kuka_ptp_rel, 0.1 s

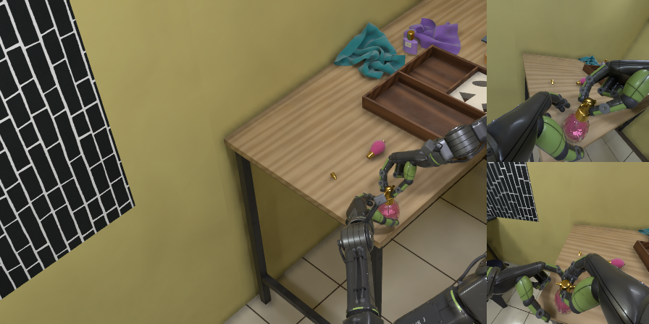R joints 74 34 -86 116 -144 60 -73, 480 25 101, 3 57 -82, 100 -5 1, 13, tips 15 34 123, 23 62 125, 6 62 124, -10 43 55, -22 42 50. L joints 34 43 -48 105 69 -38 47, 481 53 43, -13 -78 -62, -99 17 0, 78, tips 15 -1 125, 24 -94 126, 6 -93 126, -10 -40 66, -21 -39 60. Torso joints 386. Base. Camera -341 1044 1484, 59 -42 -69, -66 -74 -12

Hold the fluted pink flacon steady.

R: GRIP(0.0)
L: PTP_REL {A1 -0.18, A2 -0.82, A3 -0.24, A4 -0.05, A5 -1.39, A6 -0.04, A7 0.83}
L: GRIP(77.2)
L: SET_thumb({thumb_x 0.5, thumb_y 2.4, thumb_z 0.0})
L: SET_middle({middle_x 0.0, middle_y -1.5, middle_z -1.0})
